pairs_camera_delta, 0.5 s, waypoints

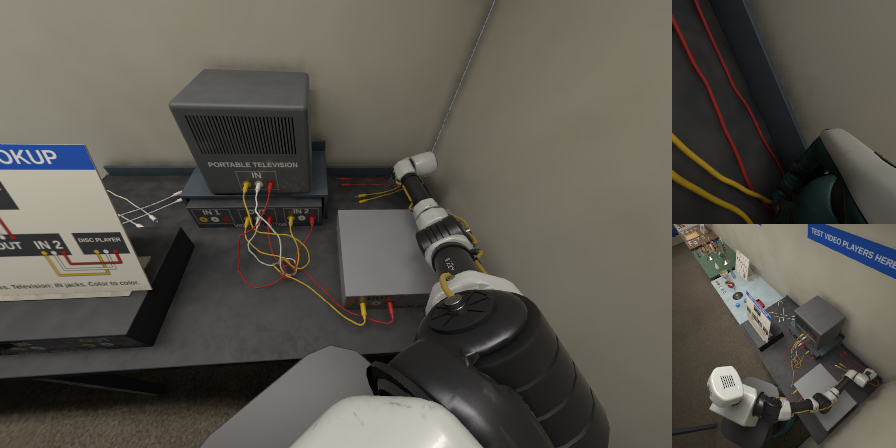R 287 -181 925, 32 41 85, -34 -79 51, 0, tips 13 38 123, 18 46 124, 7 43 69, -9 40 61, -21 39 56. Base. Head -38 45. Camera 582, 5 -65 -75

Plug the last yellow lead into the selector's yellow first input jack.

position x=-3 y=-3 z=-16 rotation rx=-0.3 ry=+0.0 rz=+0.3 thumb thumb_x=+5 thumb_y=+15 thumb_z=-5 index index_x=+3 index_y=-13 index_z=-6 middle middle_x=+0 middle_y=+0 middle_z=-5 ring ring_x=-1 ring_y=+1 ring_z=-4 little little_x=+0 little_y=+1 little_z=-4 | base forward=+0 left=+0 turn_left=+0.0
